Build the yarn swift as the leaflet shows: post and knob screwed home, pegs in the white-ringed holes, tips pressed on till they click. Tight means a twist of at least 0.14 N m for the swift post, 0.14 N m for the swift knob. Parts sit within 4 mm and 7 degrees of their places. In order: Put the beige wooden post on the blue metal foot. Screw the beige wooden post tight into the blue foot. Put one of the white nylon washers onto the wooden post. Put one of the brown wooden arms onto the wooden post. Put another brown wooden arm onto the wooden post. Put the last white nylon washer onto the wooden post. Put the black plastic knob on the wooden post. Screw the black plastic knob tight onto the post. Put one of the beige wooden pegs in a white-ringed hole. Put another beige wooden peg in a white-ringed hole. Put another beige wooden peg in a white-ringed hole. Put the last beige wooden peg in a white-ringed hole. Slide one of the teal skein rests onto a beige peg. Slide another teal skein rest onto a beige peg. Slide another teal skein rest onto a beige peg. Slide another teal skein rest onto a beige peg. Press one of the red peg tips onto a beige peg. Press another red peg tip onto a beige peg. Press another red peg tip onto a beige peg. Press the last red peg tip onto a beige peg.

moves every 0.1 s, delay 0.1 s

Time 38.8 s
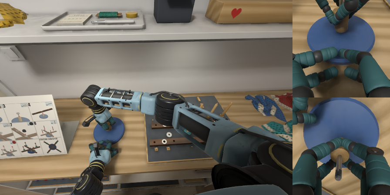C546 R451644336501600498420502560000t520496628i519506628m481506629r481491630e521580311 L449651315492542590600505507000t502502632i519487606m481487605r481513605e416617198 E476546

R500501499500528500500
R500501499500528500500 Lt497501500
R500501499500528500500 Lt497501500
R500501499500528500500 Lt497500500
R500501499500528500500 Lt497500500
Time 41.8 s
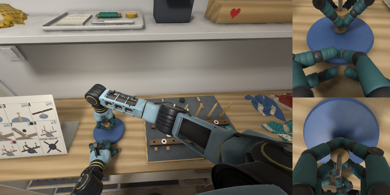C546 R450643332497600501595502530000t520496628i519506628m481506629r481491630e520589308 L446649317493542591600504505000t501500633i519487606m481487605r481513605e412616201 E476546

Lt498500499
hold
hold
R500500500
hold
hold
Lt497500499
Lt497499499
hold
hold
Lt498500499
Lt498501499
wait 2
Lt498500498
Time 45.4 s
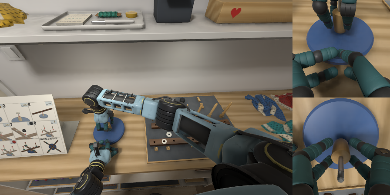C546 R450643336497600501496499600027t519479631i519522631m481521631r481479631e519584310 L447649317494542591600504505000t501499633i519487606m481487605r481513605e412616201 E476546

R500499499499423500500 Lt498501499
R500499499500423500500e501490505 Lt498501498
R500499500500423500500 Lt498499498
R501499500500424500500
R501500500499424500500 Lt498498498
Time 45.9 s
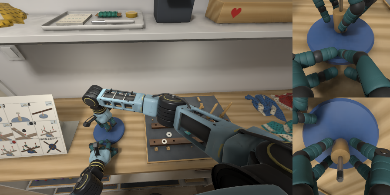C546 R448643337498600498413500549027t519479631i519522631m481521631r481479631e520581312 L447649316493542591600504505000t501501632i519487606m481487605r481513605e412615201 E476546

R501500500500424500500 L500503500t498498498
R501500499500423500500 Lt498497498
R501500499500423500500 L500504499t498497498
R500500499500423500500e499491503
R500500500500423500500 Lt498497498
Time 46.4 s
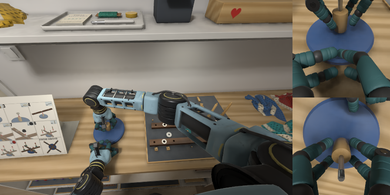C546 R448645335501600497413500450027t519479631i519522631m481521631r481479631e523580312 L449651315492542590600504506000t502500632i519487606m481487605r481513605e416617199 E476546

R500500500500423500500 Lt497497498
R501500500500424500500
R500499500500424500500
R501499500501424500500 Lt497499499
R500500499500423500500
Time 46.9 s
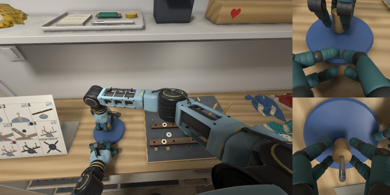C546 R446642336503600499496499400027t519479631i519522631m481521631r481479631e522575316 L449648318493542591600504506000t501499632i519487606m481487605r481513605e415613202 E476546

R500500499500426500500e499493502 L498503499t497500499
R500500499500443500500
hold
hold
hold
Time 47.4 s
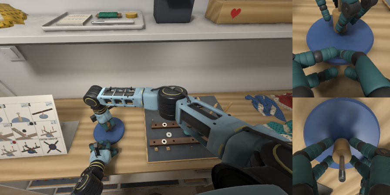C546 R446644332502600502573500431027t519479631i519522631m481521631r481479631e520575314 L447650316494542591600504505000t501499632i519487606m481487605r481513605e412616200 E476546

hold
hold
Rt500506500i500496500m500495500r500504500 Lt498500499
Rr500505500
Rt500506500i500496500m500495500
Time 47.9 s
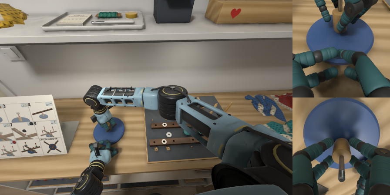C546 R446644332502600502576500435022t519481631i519520631m481519631r481480631e520575315 L447650316494542591600504505000t501499632i519487606m481487605r481513605e412616200 E476546

Rt500506500i500496500m500495500r500505500
Rt500506500i500496500m500495500r500505500
Rt500506500i500496500m500495500r500505500
Rt500501499i500496500m500495500r500505500
R500500500i500496500m500500499r500505500
R500501500i500495500m500500499r500505500
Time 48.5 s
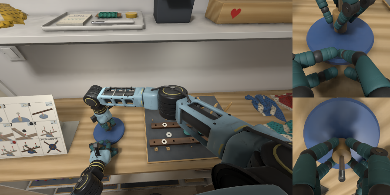C546 R449645330502600502577500436009t519489632i519515631m481513632r481487631e523576314 L449651315492542590600504507000t501500632i519487606m481487605r481513605e416617199 E476546

Ri500495500r500506500
R500502500i500494500r500506500
Ri500494499r500506499
Rt500499500i500493499r500506499
Ri500496498r500504498
Rt500504498i500489495m500492497r500511495
Rt500510496i500482491m500485494r500518491
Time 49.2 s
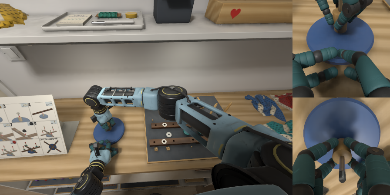C546 R449643335502600502577500436008t519488631i519512632m481514631r481491633e523574319 L450649320492542590600504507000t501500632i519487606m481487605r481513605e417615203 E476546

Rt500512495i500478489m500481491r500523488
hold
R501501500r500521489
hold
R501501500500502500500
R501501500500519500500
R501501500500540500500
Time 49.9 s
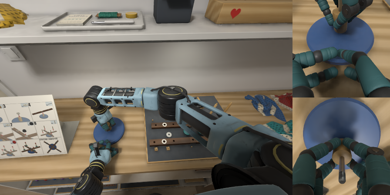C546 R446644332502600502575500434001t519492629i519510631m481511630r481493631e520575314 L447650317494542591600504505000t501500632i519487606m481487605r481513605e412616201 E476546

R500501500500558500500
R500501500500567500500
R500501499500571500500
R500501499500572500500
R500501499500573500500
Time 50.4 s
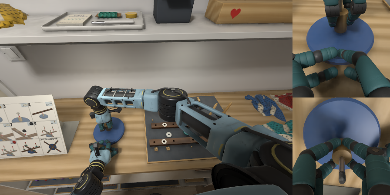C546 R445644333503600500518500402001t519492629i519510631m481511630r481493631e520577314 L447650317494542591600504505000t501500632i519487606m481487605r481513605e412616201 E476546

R500502500500573499500
R500501500500574500500
R500501500500574500500
R499501500500574500500
R499501500500573500500
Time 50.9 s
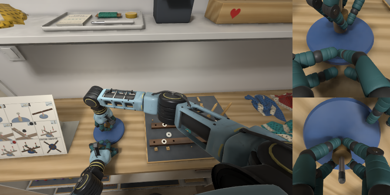C546 R448644339502600498431500428001t519492629i519510631m481511630r481493631e524579317 L450649320492542590600504507000t501499632i519487606m481487605r481513605e417615203 E476546

R499501500500573500500
R500501500500573500500
R500501500500574500500
R500501500500574500500
R500501500500574500500
